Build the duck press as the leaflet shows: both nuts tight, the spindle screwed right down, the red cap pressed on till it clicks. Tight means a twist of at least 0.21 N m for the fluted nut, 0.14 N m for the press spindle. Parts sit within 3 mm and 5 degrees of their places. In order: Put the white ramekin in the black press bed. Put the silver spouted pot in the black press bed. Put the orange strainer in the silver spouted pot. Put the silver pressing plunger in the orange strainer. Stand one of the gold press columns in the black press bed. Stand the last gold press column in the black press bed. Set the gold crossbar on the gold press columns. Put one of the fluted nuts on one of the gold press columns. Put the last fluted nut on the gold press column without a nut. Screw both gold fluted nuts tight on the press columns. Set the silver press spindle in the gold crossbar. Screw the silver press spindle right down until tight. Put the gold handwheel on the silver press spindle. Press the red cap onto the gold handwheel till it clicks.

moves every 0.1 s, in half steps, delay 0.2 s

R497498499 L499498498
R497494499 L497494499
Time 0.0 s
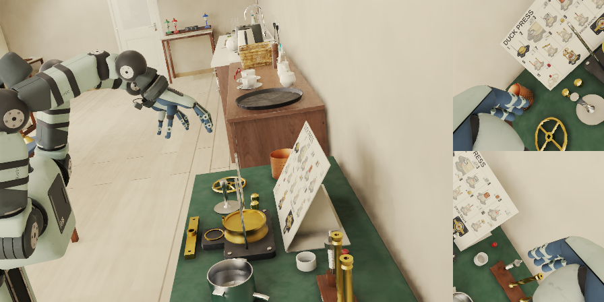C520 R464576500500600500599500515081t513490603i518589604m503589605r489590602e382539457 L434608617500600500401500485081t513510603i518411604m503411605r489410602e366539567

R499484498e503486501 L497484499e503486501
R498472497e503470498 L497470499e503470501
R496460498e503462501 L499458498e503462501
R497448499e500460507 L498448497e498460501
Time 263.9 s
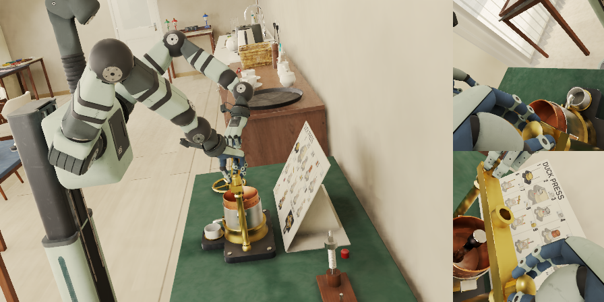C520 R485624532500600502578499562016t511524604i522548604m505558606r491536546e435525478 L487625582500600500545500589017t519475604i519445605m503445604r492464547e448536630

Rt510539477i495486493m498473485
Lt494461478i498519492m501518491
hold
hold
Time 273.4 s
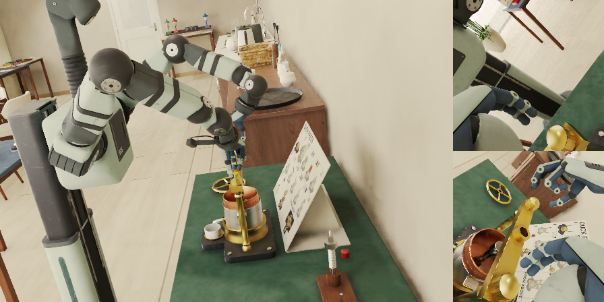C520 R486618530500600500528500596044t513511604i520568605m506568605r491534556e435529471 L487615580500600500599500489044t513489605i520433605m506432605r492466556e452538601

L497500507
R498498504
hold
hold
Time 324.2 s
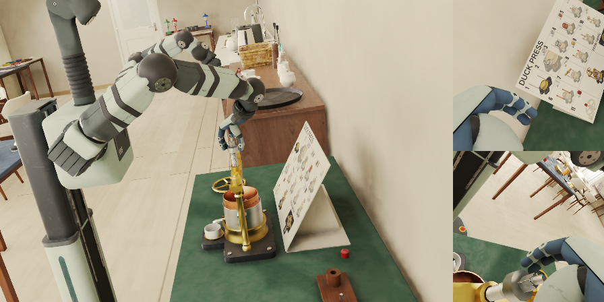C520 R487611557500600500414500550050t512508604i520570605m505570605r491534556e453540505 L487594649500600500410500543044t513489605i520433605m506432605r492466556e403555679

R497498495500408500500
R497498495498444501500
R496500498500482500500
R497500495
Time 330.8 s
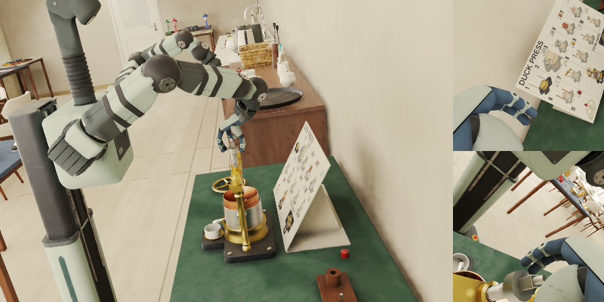C520 R487612557500600501406500533050t513508604i520570605m505571605r491534555e454542510 L487594649500600500410500543044t513489605i520433605m506432605r492466556e403555679

R496498498498444501500
R497500495497482499500
R497500495
hold
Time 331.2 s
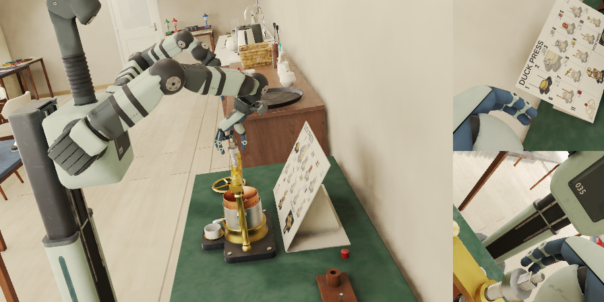C520 R487612557500600500401500488050t513508604i520570605m505571605r491534555e454545521 L487594649500600500410500543044t513489605i520433605m506432605r492466556e403555679

Rt500503500i500498500m500499500
Rt500506500i500495500m500495500
hold
Rt500505500i500495500m500495500
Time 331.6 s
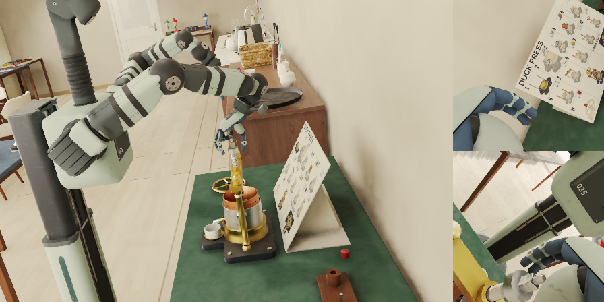C520 R486612557500600500401500488044t513512604i520567605m505568605r491534555e454545521 L487594649500600500410500543044t513489605i520433605m506432605r492466556e403555679

Rt500504500i500495500m500495500
Rt500504500i500495500m500495500
Rt500503500i500495500m500496500
R498498497t500504500i500495500m500496500
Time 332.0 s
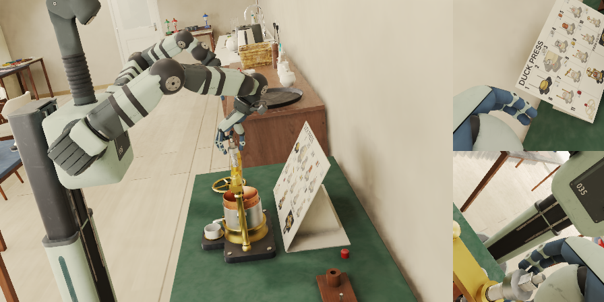C520 R486612557500600500401500488034t513516604i520562605m505563605r491534555e454545521 L487594649500600500410500543044t513489605i520433605m506432605r492466556e403555679

Ri500495500m500496500
Rt500499500i500494500m500496500
R496500498500508500500i499500500m500496500
R496500498502544499500t500501500i499498499m501500500
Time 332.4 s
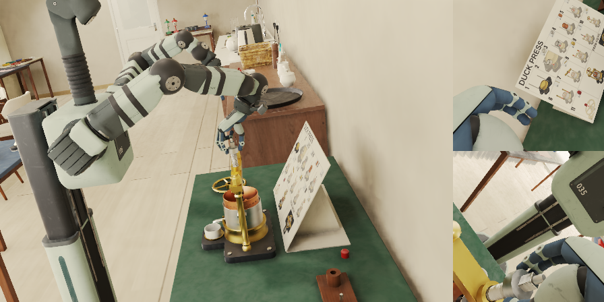C520 R486612557500600500401500488028t513517605i521558606m505558605r491534555e454545521 L487594649500600500410500543044t513489605i520433605m506432605r492466556e403555679

R499500498502582499500t501512498i499494498m500498499r500500499
R499498496500600500500t502521495i499490497m500493497r500500497
R497498495501602502500t502518496
R495498496502602499500t504518495i498490497e484478406
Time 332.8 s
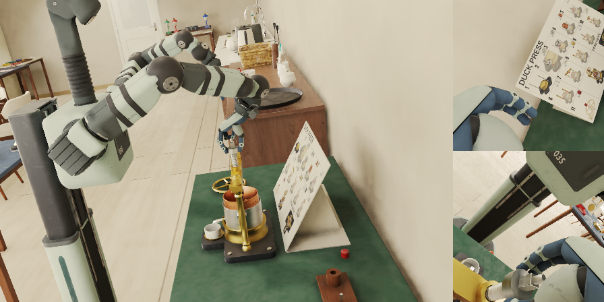C520 R487612557500600500409500541026t511519604i520557605m505557605r491534554e454541508 L487594649500600500410500543044t513489605i520433605m506432605r492466556e403555679

R496498498500604500500t505520495i498489497m499491497r500500498
R496498498500602500500t505522494i498488497m499490497r500500498
R496498498500602500500t506523493i498487497m500490496r500500498
R496498498500602500500m500490496r500500498
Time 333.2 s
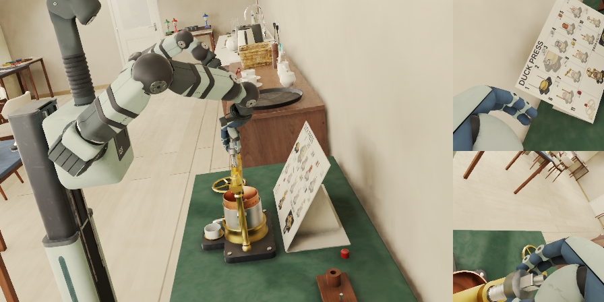C520 R487612557500600500465500594025t510519604i520557605m505556605r491534551e449536489 L487594649500600500410500543044t513489605i520433605m506432605r492466556e403555679

R494498499502602499500r500501498
R494498499501602497500
R494498499500602500500
R493500500500604500500i499486496r500501498e483464550
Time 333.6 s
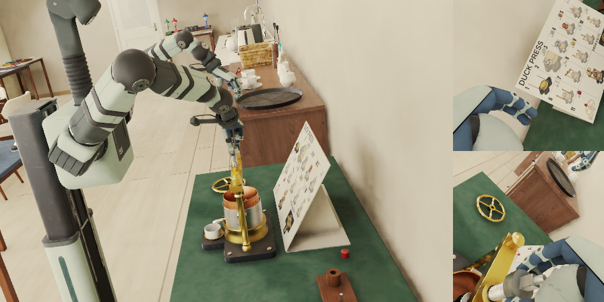C520 R487612556500600500541500591025t511520604i520557606m505556605r491534549e442531481 L487594649500600500410500543044t513489605i520433605m506432605r492466556e403555679

R493500500500602500500
R493500500500602500500
R494500502498602501500
R494500502498602501500
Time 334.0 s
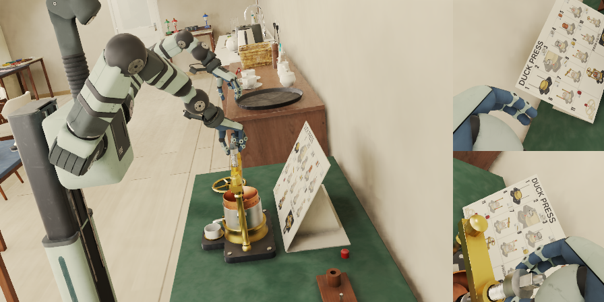C520 R487612556500600501594500534024t511520604i521557606m505556605r491535547e438523497 L487594649500600500410500543044t513489605i520433605m506432605r492466556e403555679

R494500502499598498500
R494500502499558498500
R494500502500520500500
hold
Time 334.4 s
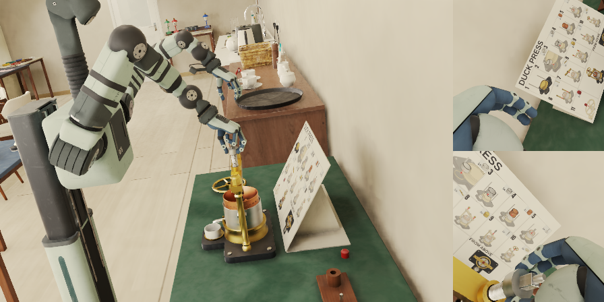C520 R487612556501600500596499471024t511520604i521557606m505557605r491535547e435522519 L487594649500600500410500543044t513489605i520433605m506432605r492466556e403555679

hold
R495500503498498501500t505517495i497489497m500492497r500501500
R495500503498496501500t501506499i499496499m500497499r500501500
R494500502501490502500t500499500i501500500m500501500r500499500
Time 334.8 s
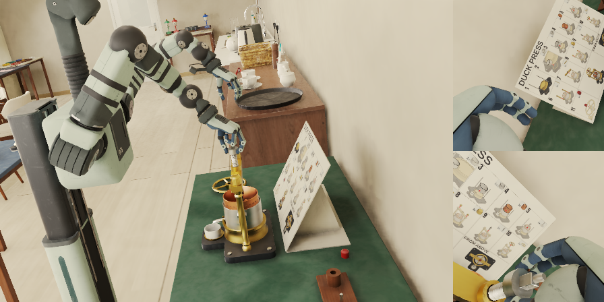C520 R487612556501600500595499470024t511520604i521557606m505556605r491536547e435522520 L487594649500600500410500543044t513489605i520433605m506432605r492466556e403555679

R494500502501478502500i501500500r500499500
R497500502499444503500t500499500i500500499
R498500501498410501500t500499500i499500500m500500499e518502398
R496500498500398500500t500497500i500503500m500502500
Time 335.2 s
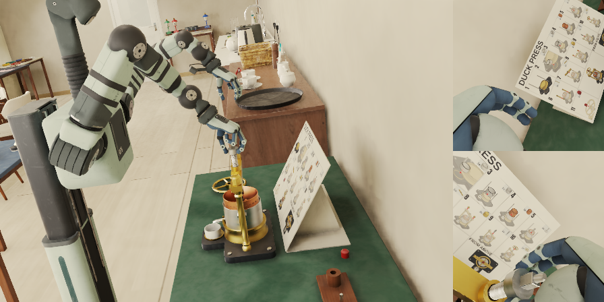C520 R486612557500600499600500501028t511518604i522559606m504560605r491535547e435521513 L487594649500600500410500543044t513489605i520433605m506432605r492466556e403555679

R498500497501396502500t500494500i499507500m500506500r500499502
R498500497501396502500t501492500i499509499m501510500r500499504
R499498498502394499500t501492500i499509499m501510500r500500506
R499500498502394499500t501495500i499505500m501505500r500499505
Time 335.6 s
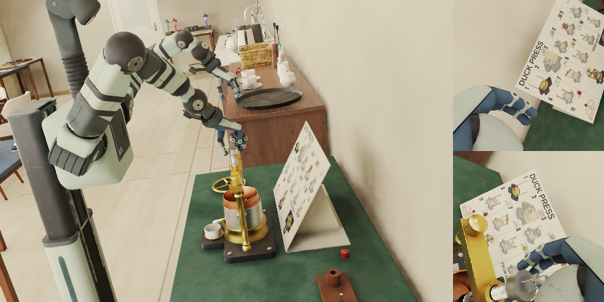C520 R486612556499600500576501565040t511513604i521565606m505566605r491534549e440526488 L487594649500600500410500543044t513489605i520433605m506432605r492466556e403555679

R499500498500394500500m500501500r500500504
R499500498500394500500
R496500498500394500500
R496500498500396500500r500500501
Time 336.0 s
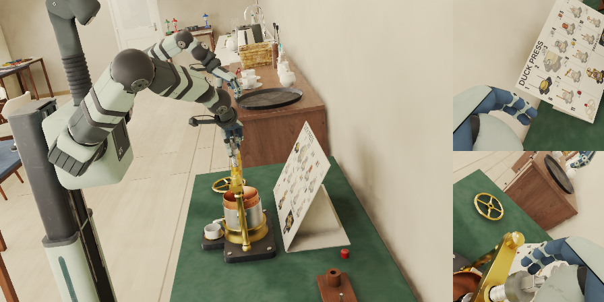C520 R486612557500600500505500600050t512508604i520570606m505570605r491534555e445534483 L487594649500600500410500543044t513489605i520433605m506432605r492466556e403555679

R496498498500396500500
R496500498500394500500
R498500497500396500500
R498498497498398501500
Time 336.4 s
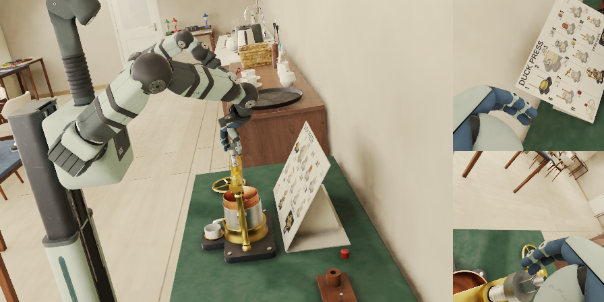C520 R487613557500600500425500566050t512508604i520570606m505570605r491534555e452539498 L487594649500600500410500543044t513489605i520433605m506432605r492466556e403555679

R496498498498396501500
R496500498500394500500
R495500496500404500500e493520582
R495498496498442501500
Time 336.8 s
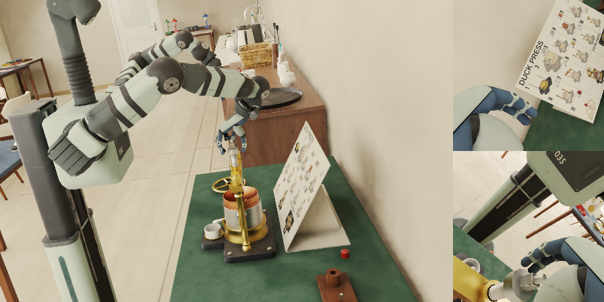C520 R487612557500600501400500500050t512508604i520570606m505570605r491534555e454545518 L487594649500600500410500543044t513489605i520433605m506432605r492466556e403555679

hold
hold
hold
hold
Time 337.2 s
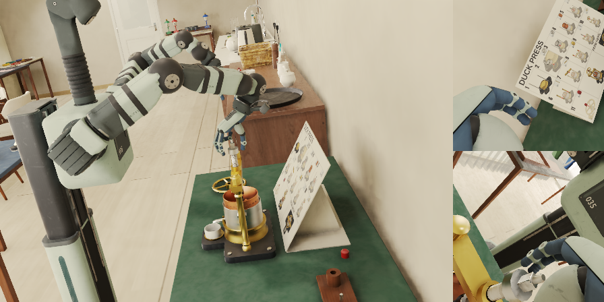C520 R486612557499600500403499475050t512508604i520570606m505570605r491534555e453545524 L487594649500600500410500543044t513489605i520433605m506432605r492466556e403555679

hold
Rt500504500i500497500m500497500
Rt500506500i500495500m500495500
Rm500495500
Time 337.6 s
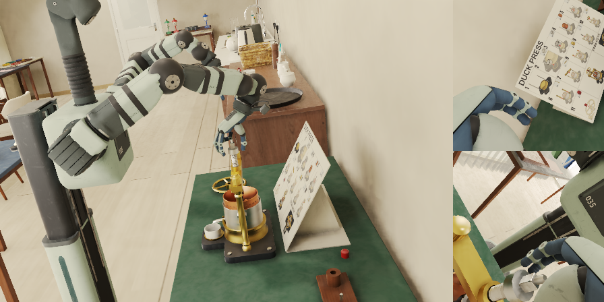C520 R486612557499600500403499475048t512509604i520570606m505570605r491534555e453545524 L487594649500600500410500543044t513489605i520433605m506432605r492466556e403555679

Rt500505500i500495500m500495500
Rt500504500i500495500m500495500
Rt500504500i500494500m500495500
Rt500504500i500494500m500495500
